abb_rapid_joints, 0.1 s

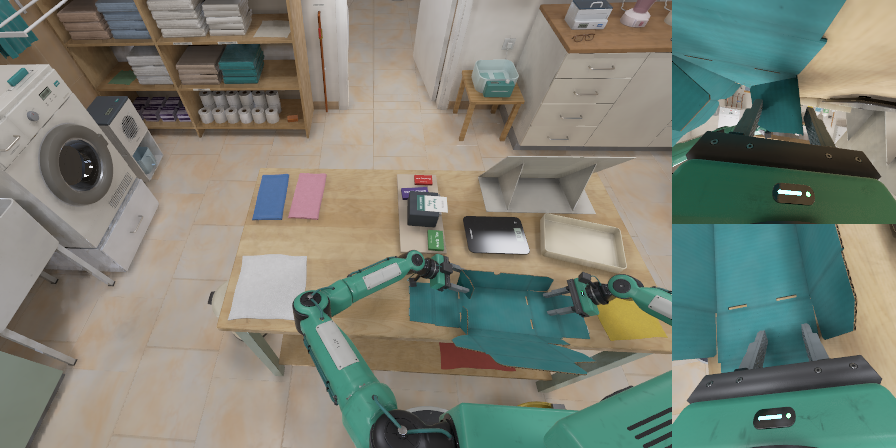R joints 69 68 -94 100 120 -48 -76, 528 -299 898, 4 65 -76, 100 -6 0, 50. L joints 63 34 -87 88 133 -38 102, 584 -19 933, -6 -90 -42, 100 -6 0, 61. Torso joints 704. Base. Camera 53 326 1988, 58 8 -81, 7 -100 -5
T_ROB_R: MoveAbsJ [68.7,67.8,-94.5,99.9,120.1,-48.5,-75.5], vmax, fine, tool0;
T_ROB_R: g_MoveTo 50.2;
T_ROB_L: MoveAbsJ [63.0,33.8,-86.8,87.7,133.0,-37.7,102.1], vmax, fine, tool0;
T_ROB_L: g_MoveTo 61.1;
Set_torso [704.3];
Set_base [0.0,0.0,0.0];

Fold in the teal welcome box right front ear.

T_ROB_R: MoveAbsJ [68.3,67.4,-95.0,99.5,119.2,-47.9,-75.3], vmax, fine, tool0;
T_ROB_R: g_MoveTo 50.3;
T_ROB_L: MoveAbsJ [63.0,33.4,-87.3,88.4,132.4,-36.3,103.1], vmax, fine, tool0;
T_ROB_L: g_MoveTo 52.1;
